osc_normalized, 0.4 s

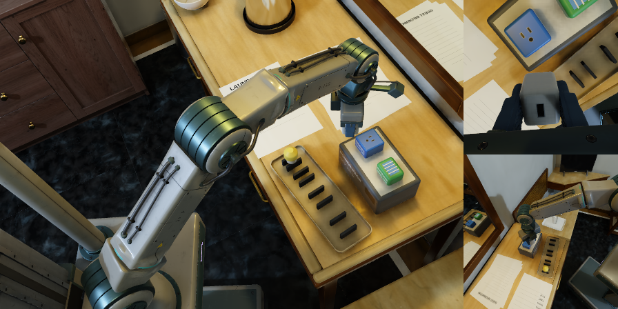R 544 382 215, 0 0 -100, -12 -99 0, 34. Camera 431 -236 1152, -15 51 -85, 99 1 -17

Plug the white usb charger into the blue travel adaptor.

[0.093, 0.016, 0.002, -0.001, 0.004, -0.440, 1.00]
